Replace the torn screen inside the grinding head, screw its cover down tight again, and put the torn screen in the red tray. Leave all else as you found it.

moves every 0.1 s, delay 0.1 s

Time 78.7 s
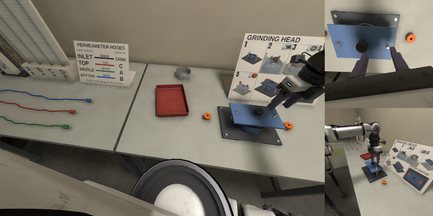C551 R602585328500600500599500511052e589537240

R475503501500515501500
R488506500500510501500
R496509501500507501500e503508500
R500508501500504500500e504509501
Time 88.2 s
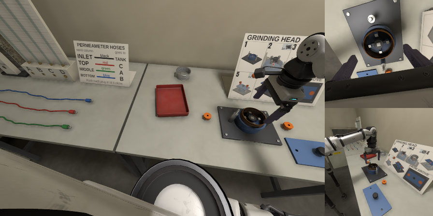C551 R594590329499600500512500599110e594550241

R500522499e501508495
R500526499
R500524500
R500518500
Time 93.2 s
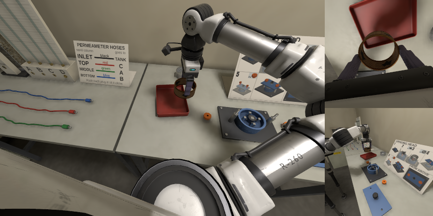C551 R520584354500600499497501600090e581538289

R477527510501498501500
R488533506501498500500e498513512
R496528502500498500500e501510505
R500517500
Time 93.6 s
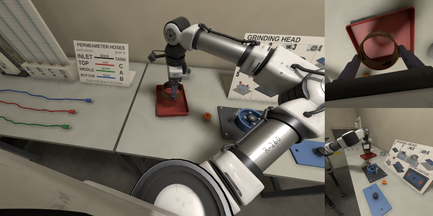C551 R510594358500600500494500600090e577541299

R501507499
R501502499
hold
hold
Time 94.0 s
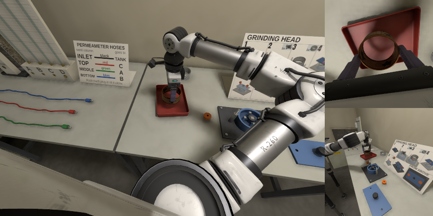C551 R510599358500600500493500600090e578543300

R500506500
R501513500
R501519499
R500521499
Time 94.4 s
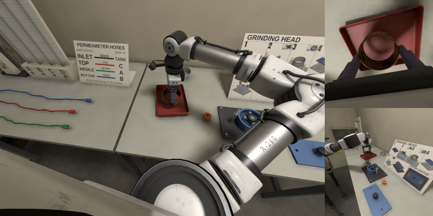C551 R510603358500600499493501600090e578545300

R500518499e502506500
R500512499
R500506500
R500502500
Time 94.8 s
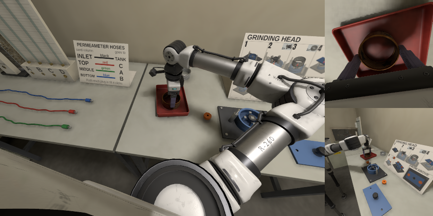C551 R510609358500600500493500600090e579548300

hold
hold
R500501500500500500514
R500501500500500500513
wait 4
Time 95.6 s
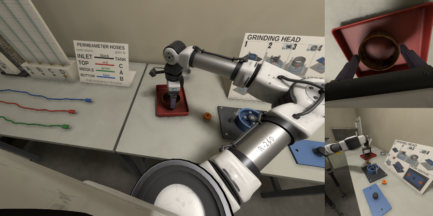C551 R510609358500600499493501600103e579548300

hold
R500500500
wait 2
R500494500
R499486500
R498473499500505500500
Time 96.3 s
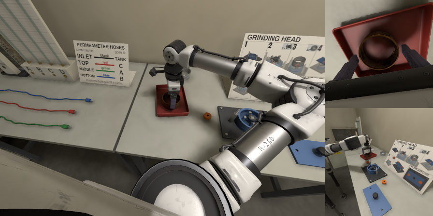C551 R510608358500600500493500600103e579548300

R498462499500511500500e495478496
R500454502500518500500e493471494
R503453506500523500507e492477497
R508463518500524500500e491487504
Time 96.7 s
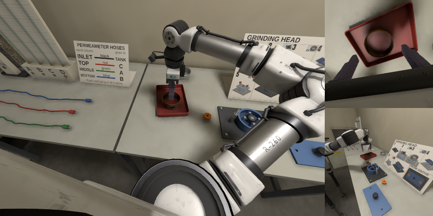C551 R510592358500600500512500599103e577540299

R511476532500523500500e488491511
R514489543500524500500e484493518
R515497548500525500500e482497522
R517501551500526500500e481500524
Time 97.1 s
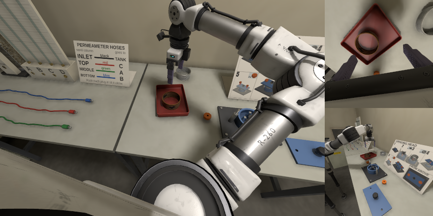C551 R514582372499600499546501589110e572535303

R518502552501527499500e479502525
R519500552501527499500e476503527
R519498552501527500500e473505529
R519499552501527500500e469507531
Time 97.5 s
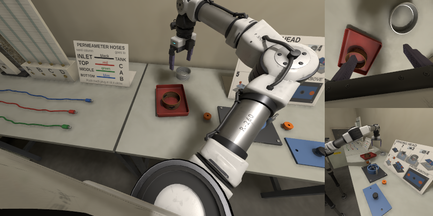C551 R521582393499600499576501565110e563536313

R517503550501526499500e465511532
R514514543501524499500e468514528
R511525533501523499500
R508535520501522499500
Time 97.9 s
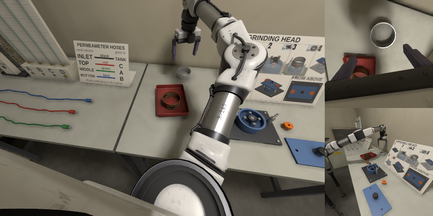C551 R527585413499600500594501533110e549540325

R505539510500520499500
R503532503500515500500
R500521500501510500500
R500510499
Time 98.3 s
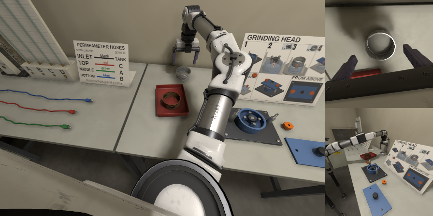C551 R528598416499600500600501507110e546548329

hold
R500500500500500500500
R500500500
R500501500
R500505498
R501510497e505500497
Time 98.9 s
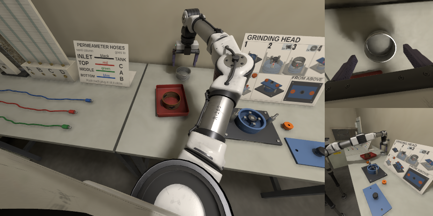C551 R528600416500600501600500505110e548549329

R502517497e506502497
R502521497
R501520498
R500514499
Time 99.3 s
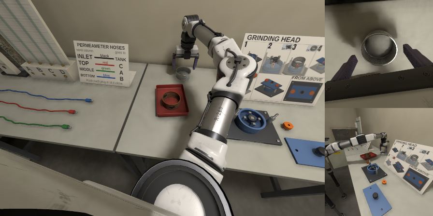C551 R529607415500600500600500505110e551550328

R500507500
hold
hold
R500500500500500500460
R500500500500500500460
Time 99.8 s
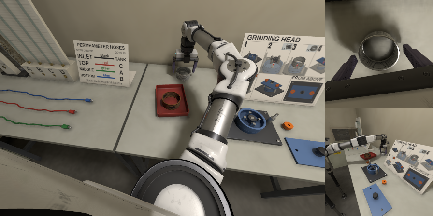C551 R529610415500600500600500505110e551552328

R500500500500500500460
hold
R500500500500500500460
R500500500500500500460
R500500500500500500490
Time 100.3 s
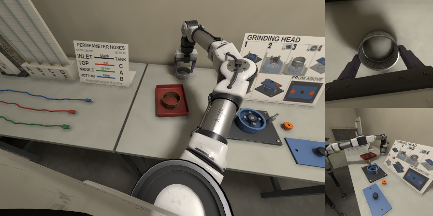C551 R529610415500600500600500505089e551552328

R500500500500500500490
R500500500500500500490
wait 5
R500495500
R500490500
R500481500
R501475500
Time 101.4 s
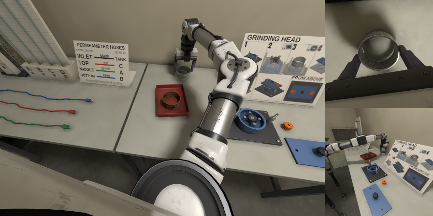C551 R529608415500600500600500505089e551551328

R501478500
R500485500
R500493501
hold
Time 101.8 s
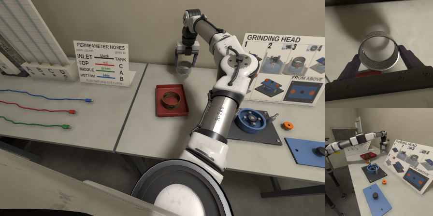C551 R529600415500600501600500505089e550548328

hold
R500494500500498500500
R500486500500496500500
R500473498500492500500e494486499
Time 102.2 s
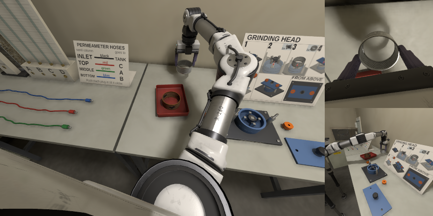C551 R529598415500600500600500507089e549548328

R501465495500489500500e495481496
R508464486500487500500
R516471475500486500500
R524482464500485500500
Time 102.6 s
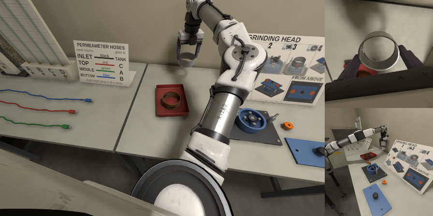C551 R531585411500600501597500523089e549541326

R529490457500484500500e542488460
R530497453499483500500e541491456
R528500452499483500500e537493455
R526503451499483500500e535499454
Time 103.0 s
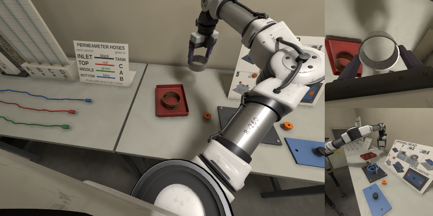C551 R543581393500600501589499545089e566536310

R526503452499483501500e531500454
R528502452499484501500e527501453
R530500453499484500500e524502452
R531500454499483500500e521505453
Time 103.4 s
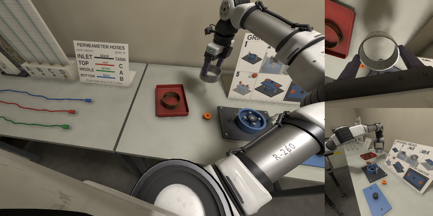C551 R555582374500600501576500565089e580535291

R532499456499483500500e518506454
R533500456500483500500e515507454
R534500456500484500500e513509454
R535501457499484501500e510510455
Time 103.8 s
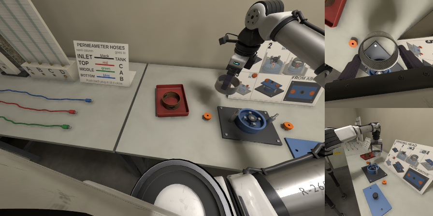C551 R570582355500600501557499582089e588538271

R536500458499483500500e507510457
R536500459499483500500e505512459
R535501461500484500500e504514462
R528507469500487500500e502512468
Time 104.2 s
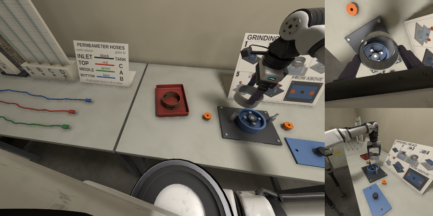C551 R585582338500600500535500594089e592542253

R519513477500490500500
R512516486499492500500
R508517491499493500500
R504519496500494500500
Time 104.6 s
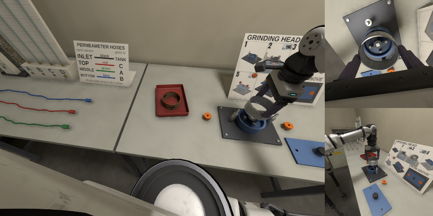C551 R593587330499600500521500598089e593548242

R501520499500495500500
R500517501500495500500
R500513501500496500500
R500507500e500501499
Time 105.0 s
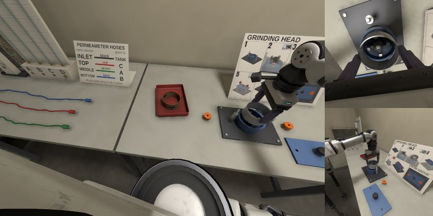C551 R594595329499600500514500599089e594553241

R500502500500499499500
hold
hold
R500502499
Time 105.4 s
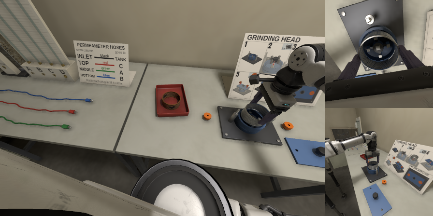C551 R594596329500600500512500599089e594553241

R501504498
R501505499
R500506499
R500506499
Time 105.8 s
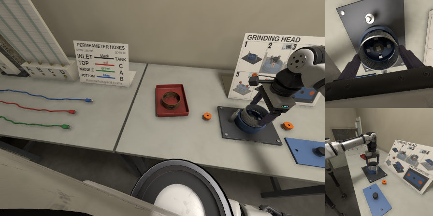C551 R594598329500600500512500599089e594554240

R501506499
R501504500
R500501500500500500500
hold
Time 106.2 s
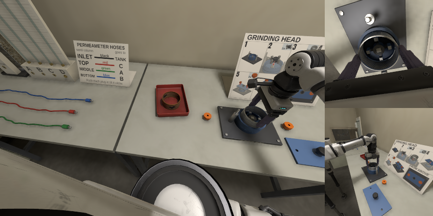C551 R594600329500600500512500599089e595556240

hold
R501503499
R501506499
R501507499
R500507500
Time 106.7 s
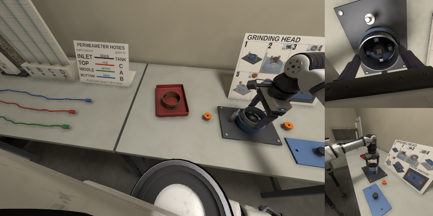C551 R594601329499600500512500599089e595557240

hold
hold
hold
R500501499500500500519
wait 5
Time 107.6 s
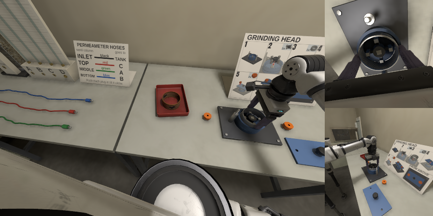C551 R594603329500600500512500599089e595558239

hold
R500500500
hold
hold
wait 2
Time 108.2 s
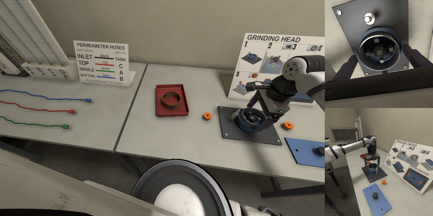C551 R594603328500600500512500599108e595558239

R500494501
R500487501e499491503
R500475500500501500500e498485503
R501467499500502500460e497482503
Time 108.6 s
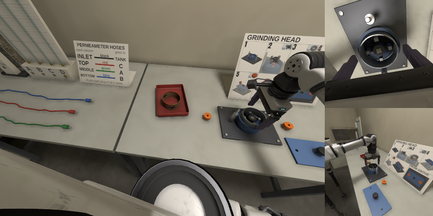C551 R594600329500600500512500599108e595556240

R502469498500507500460e496482501
R506476496500512500460
R518487490500517500500
R529496483500521500460
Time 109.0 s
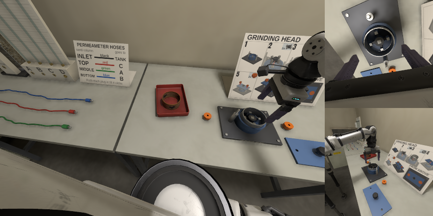C551 R596587327500600500525500597095e593549240

R538501476500525500464e496499481
R542501472500528500500e495496481
R545501470500530500500e495496483
R545502471500530500500e496498487
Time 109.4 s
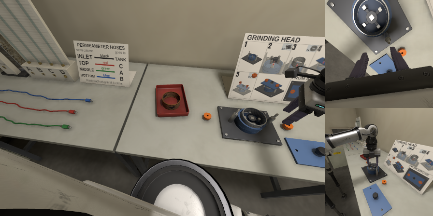C551 R612588317499600500559500581052e592548233

R545501471500530499500e496499488
R544500471500530499500e497498492
R545500470500530500500e498498495
R545502471500529500500e500500499
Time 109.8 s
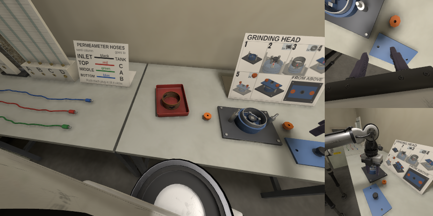C551 R631588306499600501588500548052e590548228

R540512475499528500500e501505500
R532523482499526499500e502510500
R518534490500524499500e503514497
R507538495500522499500e502516494
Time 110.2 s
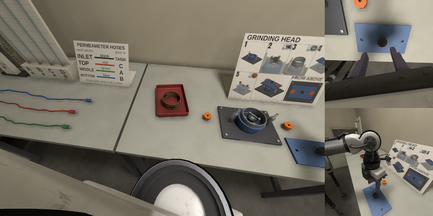C551 R647596296500600500600500505052e591551227

R501530499500517500500
R500518501500510500500
R500508502500505500500
hold
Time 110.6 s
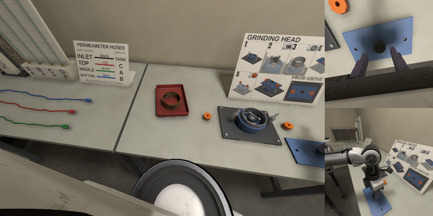C551 R647605296500600500599500488052e592555226

hold
hold
R501504501
R502509503
R502516503
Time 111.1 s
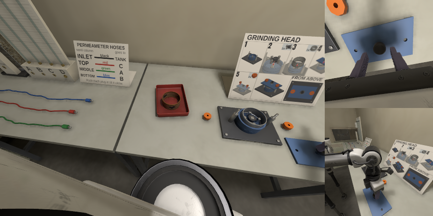C551 R648607297500600500599500487052e592556227

R501520501
R501518500
R501513501e499503498
hold
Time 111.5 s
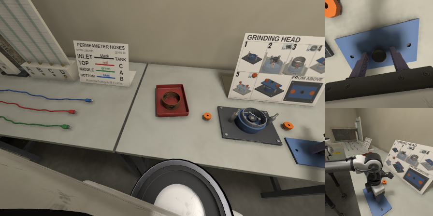C551 R648614297499600500599501487052e593560227

R500502500
hold
R500500500500500500460
R500500500500500500460
R500500500500500500460
R500500500500500500460
